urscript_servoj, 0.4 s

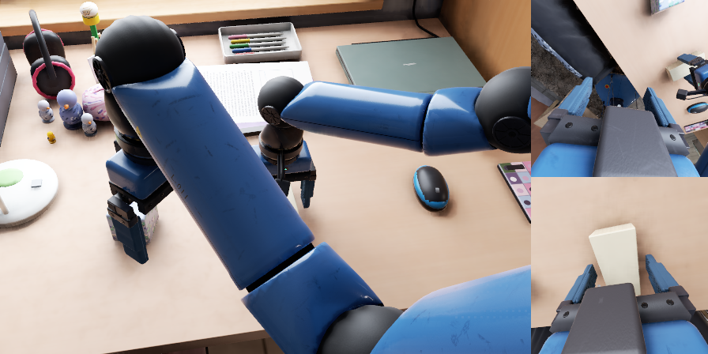R joints -5 21 56 -1 -76 51, 558 -195 792, 0 0 -100, -70 -71 0, 90. L joints -15 21 96 1 -116 15, 544 69 1016, 0 1 -100, 0 -100 -1, 94. Torso joints 790. Camera 232 330 1512, 38 -57 -73, -82 -58 2
servoj([-0.0957, 0.3682, 0.9745, -0.0242, -1.3329, 0.8823]) # right
rq_move(11) # right
servoj([-0.2592, 0.3588, 1.6831, 0.0152, -2.0219, 0.2649]) # left
rq_move(0) # left
set_torso([0.790])

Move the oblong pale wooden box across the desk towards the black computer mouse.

servoj([-0.0943, 0.3855, 0.9154, -0.0221, -1.2921, 0.8825]) # right
rq_move(119) # right
